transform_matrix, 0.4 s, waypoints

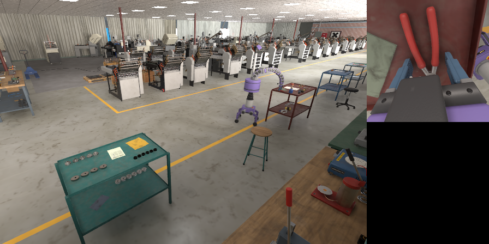R 607 234 15, 0 -1 -100, -45 -89 1, 72. Base. Camera 355 -4613 1256, -37 82 -43, 91 41 0
matrix: 0.893 -0.450 0.002 0.607 -0.450 -0.893 -0.007 0.234 0.005 0.005 -1.000 0.015; gripper: 0.072
base: 0.000 0.000 0.000

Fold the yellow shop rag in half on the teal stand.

matrix: 0.895 -0.446 0.002 0.605 -0.446 -0.895 -0.007 0.228 0.005 0.006 -1.000 0.065
